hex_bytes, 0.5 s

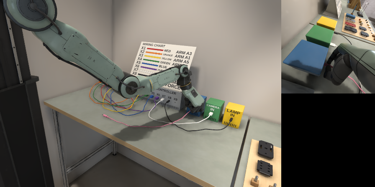R 327 451 940, 2 92 40, 73 26 -63, 0, tips 21 43 128, 25 66 131, 8 54 76, -14 51 67. Base. Camera 493, 2 36 93, 100 -4 0

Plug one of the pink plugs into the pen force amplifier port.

7AC8177E2800800800FFF7C671487C7CC8D2884800800800800800800800800800
